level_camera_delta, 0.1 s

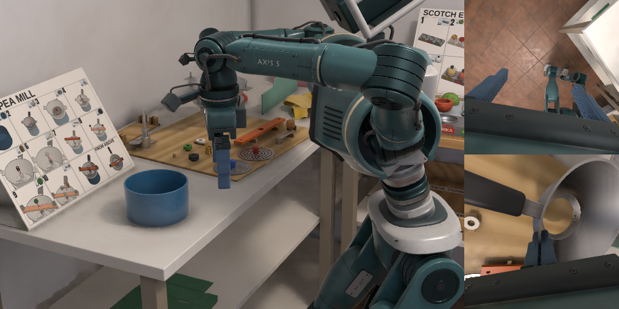R -67 682 2182, 2 91 42, 3 -42 90, 2. L -33 522 1255, 0 100 0, -10 0 100, 110. Base. Camera 1658, -1 37 93, 100 3 0

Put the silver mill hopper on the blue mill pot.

R491486467501500500498 L500500500
